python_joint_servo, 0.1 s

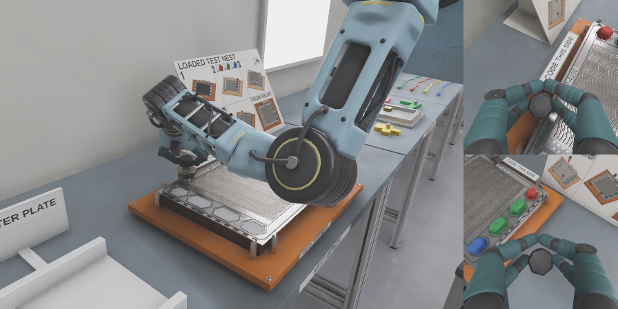R joints 14 52 -50 127 39 -51 95, 396 -76 140, 38 52 -77, 81 -59 1, 0, tips 19 -10 126, 19 5 124, -19 24 131, -19 -24 131. L joints -7 25 11 102 57 -72 37, 473 296 101, 46 -45 -76, -71 -71 0, 0, tips 19 11 126, 19 -4 124, -19 -24 131, -19 24 131. Torso joints 861. Base. Camera -183 688 449, 71 -57 -41, -61 -79 4
right.servo_j([0.251, 0.908, -0.868, 2.218, 0.684, -0.899, 1.661])
right.gripper.move(0.000)
right.move_thumb(0.019, -0.010, 0.126)
right.move_index(0.019, 0.005, 0.124)
right.move_middle(-0.019, 0.024, 0.131)
right.move_ring(-0.019, -0.024, 0.131)
left.servo_j([-0.120, 0.437, 0.193, 1.772, 0.999, -1.259, 0.651])
left.gripper.move(0.000)
left.move_thumb(0.019, 0.011, 0.126)
left.move_index(0.019, -0.004, 0.124)
left.move_middle(-0.019, -0.024, 0.131)
left.move_ring(-0.019, 0.024, 0.131)
torso.move(0.861)
base.move(0.000, 0.000, 0.000)

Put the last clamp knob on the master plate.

right.servo_j([0.270, 0.832, -0.981, 2.272, 0.661, -0.955, 1.580])
right.move_index(0.019, 0.004, 0.124)
right.move_middle(-0.019, 0.001, 0.122)
right.move_ring(-0.019, -0.002, 0.122)
left.servo_j([-0.119, 0.435, 0.192, 1.767, 0.999, -1.258, 0.649])
left.move_thumb(0.019, 0.010, 0.126)
left.move_middle(-0.019, -0.001, 0.123)
left.move_ring(-0.019, 0.001, 0.123)
